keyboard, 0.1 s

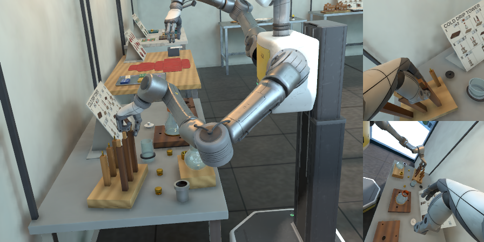R -50 261 1906, 0 100 0, -43 0 -90, 73, tips 11 6 134, 26 95 136, 7 95 136, -11 43 71. L -236 522 1298, -3 98 18, 100 4 -8, 8, tips 16 -33 135, 17 -68 136, 7 -47 80, -11 -43 72. Base. Camera 727, -3 35 94, 100 7 0

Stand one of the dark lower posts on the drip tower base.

L> x8 thumb 0 -2 -1 index 0 1 -1
